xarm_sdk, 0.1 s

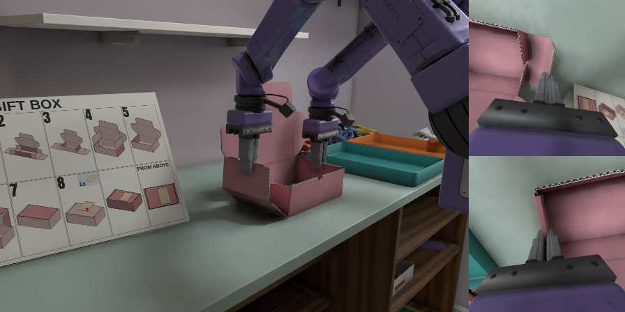R 523 -135 871, 0 0 -100, 3 100 0, 8. L 525 155 919, 0 2 -100, 3 100 2, 2. Base. Camera -74 876 1166, 64 -73 -23, -75 -67 2
right.set_servo_cartesian([522.8, -134.5, 871.4, 180.0, -0.1, 178.2])
right.set_gripper_position(76)
left.set_servo_cartesian([524.5, 155.4, 918.7, 178.9, 0.0, 178.1])
left.set_gripper_position(15)
base.move(0.0, 0.0, 0.0)

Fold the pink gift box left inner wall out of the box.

right.set_servo_cartesian([523.0, -133.8, 871.3, 180.1, -0.2, 178.3])
right.set_gripper_position(0)
left.set_servo_cartesian([525.0, 161.2, 923.5, 186.0, -0.2, 178.1])
left.set_gripper_position(0)
